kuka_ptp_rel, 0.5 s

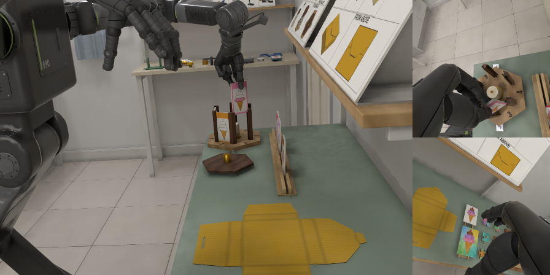R joints 82 77 -46 132 -103 102 -118, 360 -331 1162, 0 0 -100, 97 -26 0, 96, tips 15 -12 123, 21 106 124, 4 106 125, -13 107 122, -28 104 102. L joints 92 48 -96 88 77 -105 156, 496 338 975, 17 -17 -97, 41 -89 22, 0, tips 15 -35 126, 21 -48 121, 4 -48 118, -9 -38 59, -21 -38 54. Torso joints 334. Camera 522 -1020 1259, -10 95 -31, 99 7 -9

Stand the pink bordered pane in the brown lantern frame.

L: PTP_REL {A1 -2.89, A2 -0.70, A3 -0.59, A4 -1.24, A5 -1.53, A6 2.29, A7 0.24}
